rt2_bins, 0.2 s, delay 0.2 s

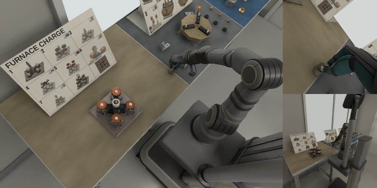R 376 -141 45, -1 0 -100, 98 19 -1, 0, tips 13 33 105, 14 45 106, 5 36 62. Base. Camera 192 429 912, 21 -36 -91, -73 -68 10

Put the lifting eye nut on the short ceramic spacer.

0 130 148 148 128 128 148 255 128 133 126 129 125 127 127 128 126 128 128 128
